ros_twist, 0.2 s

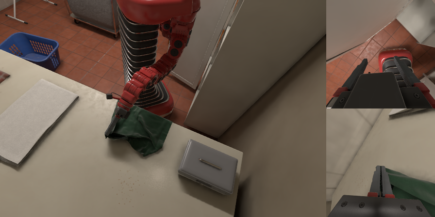R -482 -666 985, -71 -47 -53, 5 72 -70, 3. L 407 169 697, 0 0 -100, 0 -100 0, 80. Camera -451 -1032 1750, 29 45 -84, 92 -38 12

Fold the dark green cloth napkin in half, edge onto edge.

right_twist: {linear: {x: -0.063, y: 0.020, z: 0.009}, angular: {x: -0.49, y: -0.22, z: -0.36}}
right_gripper: {position: 0.003}
left_twist: {linear: {x: 0.000, y: 0.000, z: 0.000}, angular: {x: 0.00, y: 0.00, z: 0.00}}
left_gripper: {position: 0.080}
